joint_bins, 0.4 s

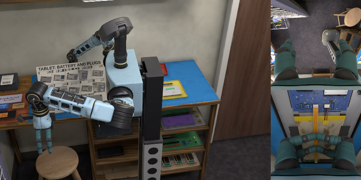R joints 64 88 -103 73 -77 52 68, 321 -616 852, 0 0 -100, -5 100 0, 0, tips 19 -5 108, 19 6 108, -19 5 108, -19 -5 108. L joints -1 121 20 96 123 -103 106, 387 409 1288, 0 0 -100, 0 -100 0, 112, tips 19 66 131, 19 -66 131, -19 -66 131, -19 66 131. Torso joints 789. Base. Camera 177 1414 2227, -11 -80 -59, -99 13 1

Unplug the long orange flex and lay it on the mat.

129 129 129 129 127 130 128 0 128 128 128 128 128 128 128 128 128 128 128 128 128 128 128 128 128 128 128 255 128 128 128 128 128 128 128 128 128 128 128 128 128 128 128 128
